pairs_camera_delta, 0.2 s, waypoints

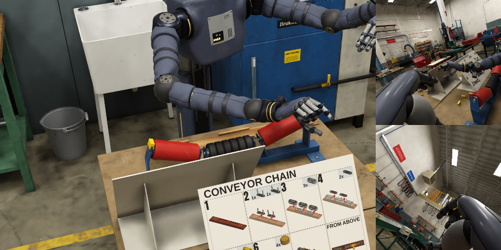R 388 -3 1492, 71 62 -34, 29 -69 -66, 30, tips 15 15 124, 15 79 126, 6 43 74, -10 40 66, -22 39 60. L 574 -261 1734, -50 85 19, 32 -3 95, 96, tips 15 12 123, 21 -106 124, 4 -106 125, -13 -107 122, -28 -104 102. Camera 1079, -7 -84 -53

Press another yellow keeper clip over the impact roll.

R: position x=-16 y=+19 z=-16 rotation rx=-0.2 ry=+4.6 rz=+3.0 grip=+1 thumb thumb_x=+0 thumb_y=+0 thumb_z=+0 index index_x=+0 index_y=+0 index_z=+0 middle middle_x=+0 middle_y=+0 middle_z=+0 ring ring_x=+0 ring_y=+0 ring_z=+0 little little_x=+0 little_y=+0 little_z=-1 | L: position x=+0 y=+0 z=+0
